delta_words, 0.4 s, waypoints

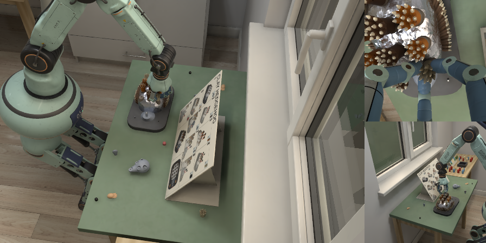R -78 1104 1022, -12 97 19, 53 22 -82, 13, tips 0 -13 145, 14 8 145, -13 6 145. Base. Camera 1210, 2 78 63, 100 -2 0

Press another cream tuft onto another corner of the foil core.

R up 4 tipaway 0 close 13t500514492i478489486m521492487
